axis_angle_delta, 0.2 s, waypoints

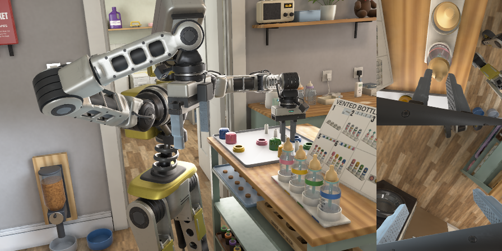R 304 -353 367, 0 0 -100, 0 100 0, 110. L 375 237 176, 0 0 -100, -81 -59 0, 25. Base. Camera 647 -977 598, -47 83 -28, 88 48 -6

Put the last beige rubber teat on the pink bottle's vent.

right position: 0.0 0.0 0.0
left position: 0.0 0.0 -0.1; rotation: 0.89 -0.44 0.14 0.1; gripper: 3.4
base: 0.0 0.0 0.0
